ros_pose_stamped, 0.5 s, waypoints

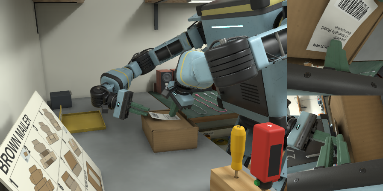R 402 -120 925, -71 67 -22, 25 -5 -97, 8. L 300 -92 911, 6 -50 -86, 9 -86 50, 0. Base. Camera 753 798 1230, -34 -91 -24, -93 36 -3
right_pose: {position: {x: 0.4023, y: -0.1204, z: 0.9247}, orientation: {x: -0.695, y: -0.359, z: 0.209, w: 0.587}}
right_gripper: {position: 0.0084}
left_pose: {position: {x: 0.3004, y: -0.0917, z: 0.9113}, orientation: {x: 0.964, y: 0.050, z: 0.016, w: 0.260}}
left_gripper: {position: 0.0000}
base: {forward: 0.0000, left: 0.0000, turn_left: 0.000}

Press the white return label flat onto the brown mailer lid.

right_pose: {position: {x: 0.4168, y: -0.1486, z: 0.9402}, orientation: {x: -0.716, y: -0.323, z: 0.194, w: 0.587}}
right_gripper: {position: 0.0242}
left_pose: {position: {x: 0.3004, y: -0.0918, z: 0.9086}, orientation: {x: 0.965, y: 0.051, z: 0.015, w: 0.258}}
left_gripper: {position: 0.0003}
base: {forward: -0.0001, left: 0.0001, turn_left: 0.000}
